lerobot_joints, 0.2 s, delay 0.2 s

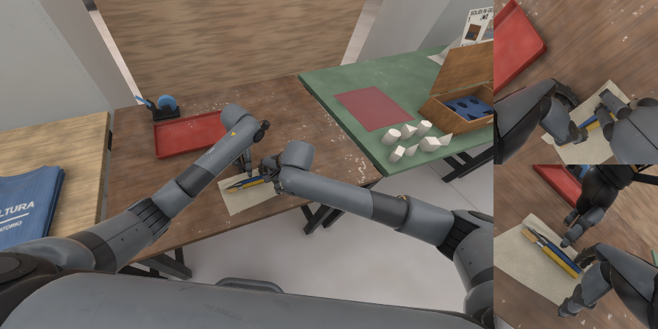R joints 37 46 -66 115 32 -66 46, 486 -42 38, -14 -9 -99, 85 50 -17, 86, tips 17 -5 124, 28 97 124, 6 98 124, -13 41 67. L joints 31 12 -33 88 31 -106 70, 517 45 40, -57 -29 -77, -68 -35 64, 49, tips 17 -14 123, 27 -80 125, 6 -80 125, -13 -40 66. Torso joints 709. Base. Head 6 54. Camera 123 7 633, 58 6 -81, 10 -100 0
{"right_j1.pos": 36.9, "right_j2.pos": 45.6, "right_j3.pos": -66.0, "right_j4.pos": 115.2, "right_j5.pos": 31.7, "right_j6.pos": -65.6, "right_j7.pos": 46.4, "right_grip.pos": 90, "right_thumb_x.pos": 16.8, "right_thumb_y.pos": -4.6, "right_thumb_z.pos": 123.9, "right_index_x.pos": 28.2, "right_index_y.pos": 97.4, "right_index_z.pos": 124.3, "right_middle_x.pos": 5.6, "right_middle_y.pos": 98.3, "right_middle_z.pos": 124.4, "right_ring_x.pos": -13.1, "right_ring_y.pos": 40.7, "right_ring_z.pos": 66.8, "left_j1.pos": 30.7, "left_j2.pos": 12.0, "left_j3.pos": -33.1, "left_j4.pos": 87.5, "left_j5.pos": 30.7, "left_j6.pos": -105.7, "left_j7.pos": 69.9, "left_grip.pos": 51, "left_thumb_x.pos": 16.9, "left_thumb_y.pos": -14.1, "left_thumb_z.pos": 123.2, "left_index_x.pos": 26.5, "left_index_y.pos": -79.7, "left_index_z.pos": 124.9, "left_middle_x.pos": 5.6, "left_middle_y.pos": -80.2, "left_middle_z.pos": 124.6, "left_ring_x.pos": -13.1, "left_ring_y.pos": -40.0, "left_ring_z.pos": 66.4, "t1.pos": 708.8, "forward.pos": 0.0, "left.pos": 0.0, "turn_left.pos": 0.0, "pan.pos": 5.6, "tilt.pos": 54.5}

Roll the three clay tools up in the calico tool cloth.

{"right_j1.pos": 36.9, "right_j2.pos": 45.6, "right_j3.pos": -66.0, "right_j4.pos": 115.2, "right_j5.pos": 31.7, "right_j6.pos": -65.6, "right_j7.pos": 46.4, "right_grip.pos": 90, "right_thumb_x.pos": 17.0, "right_thumb_y.pos": -4.5, "right_thumb_z.pos": 123.9, "right_index_x.pos": 28.5, "right_index_y.pos": 97.7, "right_index_z.pos": 125.0, "right_middle_x.pos": 5.6, "right_middle_y.pos": 97.9, "right_middle_z.pos": 124.4, "right_ring_x.pos": -13.4, "right_ring_y.pos": 40.4, "right_ring_z.pos": 66.4, "left_j1.pos": 29.7, "left_j2.pos": 12.0, "left_j3.pos": -33.3, "left_j4.pos": 89.0, "left_j5.pos": 30.3, "left_j6.pos": -106.1, "left_j7.pos": 70.4, "left_grip.pos": 51, "left_thumb_x.pos": 17.0, "left_thumb_y.pos": -14.6, "left_thumb_z.pos": 123.2, "left_index_x.pos": 26.7, "left_index_y.pos": -79.1, "left_index_z.pos": 124.9, "left_middle_x.pos": 5.6, "left_middle_y.pos": -79.5, "left_middle_z.pos": 124.6, "left_ring_x.pos": -13.3, "left_ring_y.pos": -39.8, "left_ring_z.pos": 66.5, "t1.pos": 708.8, "forward.pos": 0.0, "left.pos": 0.0, "turn_left.pos": 0.0, "pan.pos": 5.5, "tilt.pos": 54.4}
